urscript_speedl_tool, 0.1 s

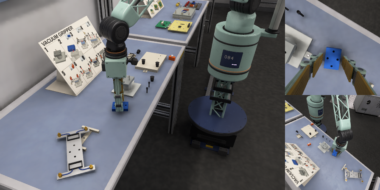R -105 645 830, 0 100 0, 2 0 -100, 67. Base. Camera 682, 0 59 81, 100 0 0

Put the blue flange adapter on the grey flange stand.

speedl(in_tool([0.001, 0.008, 0.016, 0.00, 0.00, 0.00]), a=5)
rq_move(158)
set_base([0.000, 0.000, 0.00])
